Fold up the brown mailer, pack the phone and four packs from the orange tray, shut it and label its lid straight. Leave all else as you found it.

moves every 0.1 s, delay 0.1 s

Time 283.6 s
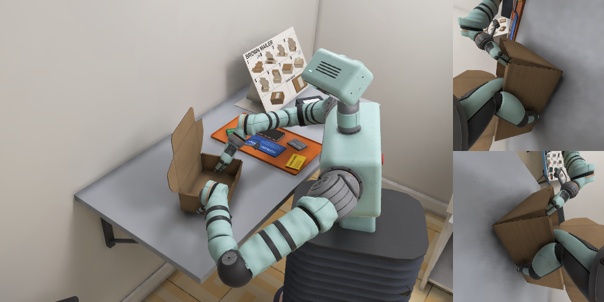C536 R490772584453587513464495407004t511524604i517539605m504541604e575747642 L475772532451586512477500403004t512475604i517459605m504458605e503730434

R501499500 B500507485
B499513470
B499520456
B499525445
B499528436
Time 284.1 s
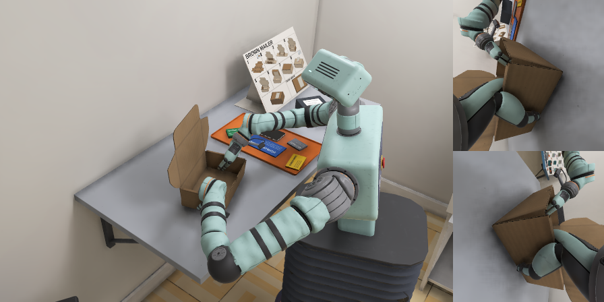C536 R495772589454587517456495410004t511524604i517539605m504541604e585747638 L476772538452586516469500405004t512475604i517459605m504458605e495730437

B499530432
Rt502521493m500494496 B499531433
B500529437
B500525444
B499519457
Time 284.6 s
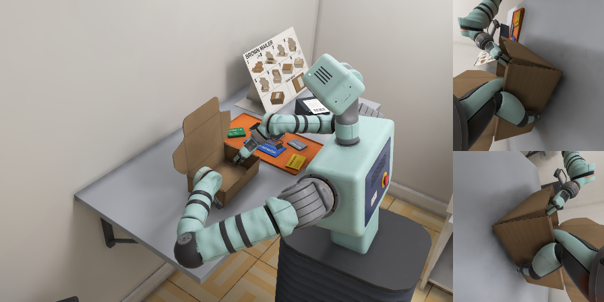C536 R510772596460587528436495424004t511524604i517539605m503541604e610747623 L479772552458586527447500415004t512475604i517459605m504458605e473730450

B499513471
B500506486
hold
hold
hold
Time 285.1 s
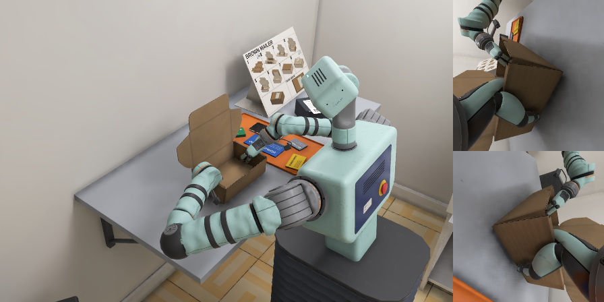C536 R516772598463587532429495430004t511524604i517539605m502541604e618747615 L481772558460586531439501421004t512475604i517459605m504458605e465730456

hold
R502501498501500500500 L502502498
R503503499502499501500 L503505498
R502504500 L502505499500501499500
R502503500t502516496i499490495m501495498 L501504499t503483495i499512495m500504498
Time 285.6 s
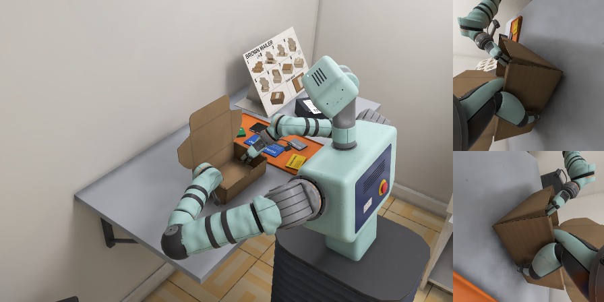C536 R517773598462587532429496430004t511524604i517539605m502541604e619747615 L482773557461586531439501421004t512475604i517459605m504458605e466731456

R503501502t501505499i500496499m501498499 L498502496502498499500t501494499i500504499m500501500
R504499503t500499500i499500500m500501500 L495500493503497498500t500501500i500499500m500499500
R504499503i498500500m500501499 L495499494502498499500t500502500m500499499
Rt499497500i499500500m500500499 Lt500504500i500501500
Rt499496500i499500500m500500499 Lt500504500i500501499m500501498
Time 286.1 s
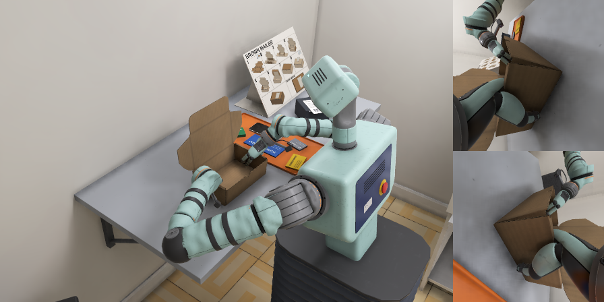C536 R518774599463587533429496430008t511523604i518543606m502545605e620747615 L481774557462587532441504420009t512475604i517454606m504453606e466732454

R502498502t500494500i500504499m500505499 L497499497t500506500i500497499m500496499
R502491501t501491500i500517498m500513499 L498492497501501500500t500509500i500485499m500488499
R502482500499499500500t501490500i499522496m500519499 L499483497500501499500t500510500i500478497m500485498
R504473496497499497500t501495500i499520496m501514500 L504472495498501496500t501506500i499482496m499487499
R508467493495500495500t501499500i500507500m501505501 L509464492496500493500t501499500i500498499m499497500
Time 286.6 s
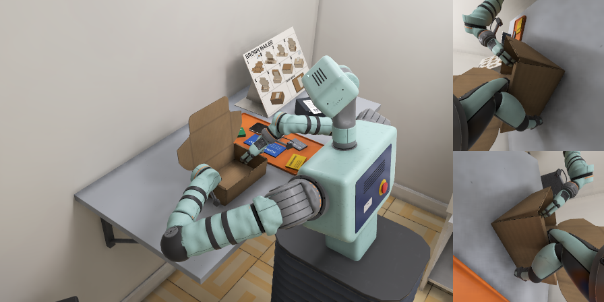C536 R519769599464588532429497430037t512513604i517562604m502562604e619742618 L481769556463588531441504419036t512486604i518437605m504439604e464727454

R514460491492500492500t501503500i501499502 L511457489493500491500t500502500i500500501m500497501
R520458494490500489500t501499500i501500502m501503500 L510453487491502490500t500508500i500495502m500492501
R526470511493498491500t500493500i500507501m501509500e514470510 L499454490495508494500t500511500i500491501m500489500
R530485529496496495500t500487500i500513500m500514500 L486459494501514500500t500507500m500492500
R531495539497496497500t500485500i500514500m500514500 L478461496504517503500
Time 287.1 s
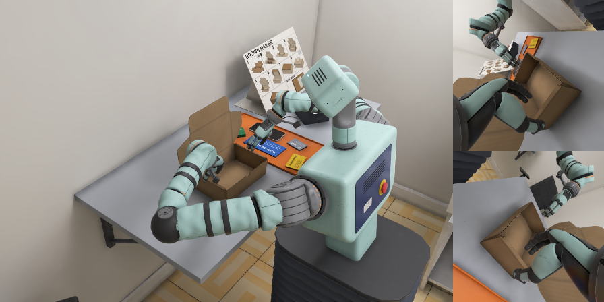C536 R529752600477595520430498429048t513509604i518571605m504570605e625725624 L483746550476594524435503424054t513494604i517428605m504428605e461709452

R528499544498497497500 L475462497504518504500
R520503548498497497500m500505500 L476465498504517503500i500499500
R512506551498496497500 L477469498504515503500
R503508551499496498500 L482476499503511503500
R495509550499497498500 L488482499502508502500
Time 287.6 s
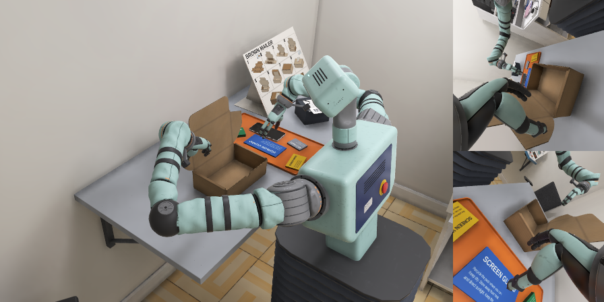C536 R540753623480597514435497424073t513496604i518582605m503582605e633721624 L471729549480591537416504446058t513496604i518426605m504426605e461705452

R489511549499498497500 L494490498
R485512548500498498500 L499496499500501501500
R483512546501498499500
R484511542501498498500
R487508534501499498500
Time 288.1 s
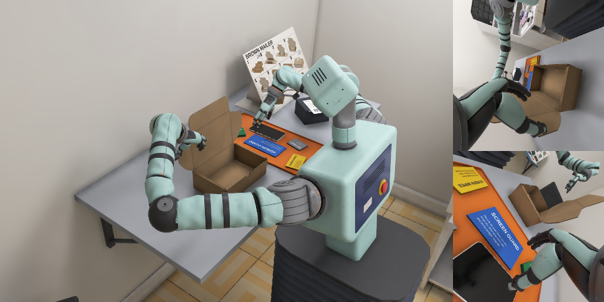C536 R534759650482598510439497421073t513496604i518582605m503582605e614724626 L468725550481589540412503453058t512496604i518426605m504426605e461704453

R490506525501499499500
R495503513 L501499498
hold
hold
hold
